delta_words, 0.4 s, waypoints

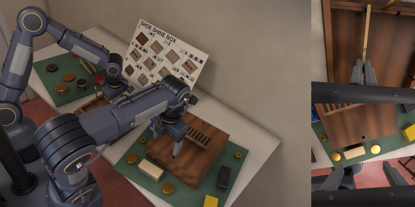R 73 701 524, 0 100 0, 68 0 -73, 80. L -126 870 850, 0 100 0, -69 0 -72, 4. Base. Camera 1825, 4 71 70, 100 -5 0

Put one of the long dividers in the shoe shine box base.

R right 1 away 1 L left 2 down 5 away 4 tipaway 0 close 4 B500500500
